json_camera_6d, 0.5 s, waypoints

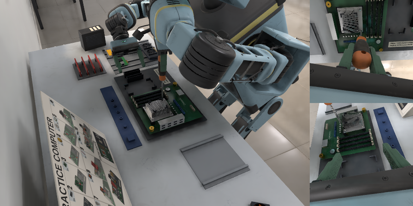R -95 -149 1077, 34 92 -18, -92 28 -29, 90. L 27 -135 925, 2 75 67, -13 -66 74, 31. Base. Camera 732, -2 -75 -66
{"right": {"position": [-0.095, -0.149, 1.077], "rotation": [0.218, -0.268, -0.938, -0.915, 0.278, -0.292], "gripper": 0.090}, "left": {"position": [0.027, -0.135, 0.925], "rotation": [-0.991, 0.101, -0.086, -0.131, -0.658, 0.741], "gripper": 0.031}, "base": [0.000, 0.000, 0.000]}

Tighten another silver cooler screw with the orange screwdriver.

{"right": {"position": [-0.095, -0.149, 1.076], "rotation": [0.218, -0.268, -0.938, -0.915, 0.278, -0.292], "gripper": 0.090}, "left": {"position": [0.027, -0.133, 0.927], "rotation": [-0.991, 0.101, -0.086, -0.131, -0.658, 0.741], "gripper": 0.000}, "base": [0.000, 0.000, 0.000]}
